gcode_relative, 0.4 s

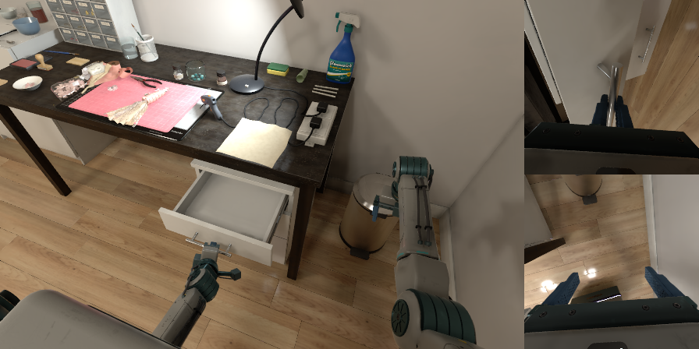R 714 -168 669, -1 -16 -99, -14 -98 16, 110. L 520 358 511, 77 33 -54, -57 -1 -82, 12. Head 21 46. Camera 131 31 1371, 64 25 -72, 36 -93 0

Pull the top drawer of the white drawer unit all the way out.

T1 G91 G1 X0.0 Y0.1 Z0.0
T2 G91 G1 X-89.8 Y-0.9 Z0.2 A0.0 B0.0 C0.0 S7.9
